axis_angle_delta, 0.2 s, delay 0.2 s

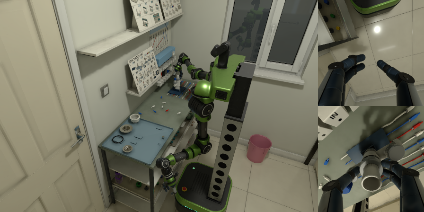R 586 -673 944, 0 0 -100, -48 -88 0, 46, tips 0 -32 146, 12 30 147, -12 31 147. L 160 477 676, 0 0 -100, -94 35 0, 26, tips 0 22 146, 12 -21 146, -12 -21 146. Base. Camera -166 1298 1980, 37 -74 -56, -89 -45 0

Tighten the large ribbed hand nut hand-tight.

right position: 0.1 -0.1 -0.1; rotation: 0.00 0.00 -1.00 50.8; gripper: 2.9; thumb: 0.0 1.6 -0.5; index: 0.0 -1.2 -0.3; middle: 0.0 -1.3 -0.3
left position: 0.0 0.0 0.0; gripper: 2.6; index: 0.0 0.0 0.0; middle: 0.0 0.0 0.0
base: 0.0 0.0 0.0
